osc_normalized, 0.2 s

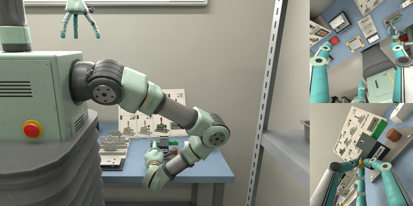R 374 -344 70, 100 0 0, 0 0 -100, 12, tips 0 -14 146, 13 7 146, -11 6 146. L 453 -11 584, 0 0 -100, 0 -100 0, 142, tips 0 82 147, 71 -41 147, -71 -41 147. Base. Camera -512 -348 554, 96 0 -28, 0 -100 0

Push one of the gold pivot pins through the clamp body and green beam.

[0.065, -0.001, 0.004, 0.000, 0.000, 0.000, 0.99, 0.000, 0.000, 0.000, 0.000, 0.000, 0.000, 0.000, 0.000, 0.000, 0.000, 0.000, 0.000, 0.000, 0.000, 0.000, -1.00, 0.000, 0.000, 0.000, 0.000, 0.000, 0.000, 0.000, 0.000, 0.000, 0.000, 0.000, 0.000]
